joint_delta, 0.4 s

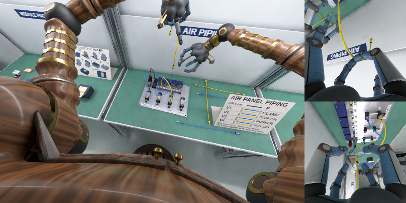R joints 38 91 -96 87 115 -61 -89, 767 -52 344, 0 54 -84, -65 64 41, 70, tips 0 -45 179, 44 0 179, 0 45 179, -45 0 179. L joints 36 96 -73 100 72 -77 -6, 829 51 574, 58 -24 -78, -17 90 -40, 0, tips 0 8 163, 116 0 177, -1 -9 164, -129 0 171. Torso joints 443. Base. Camera 105 18 871, 49 13 -86, 25 -97 0

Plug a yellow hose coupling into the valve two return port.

R486499499499494507513500t500500500i500500500m500499500r500500500 L508495499494496513476500t500482483i501500500m501528473r500500500 T502 B500500500
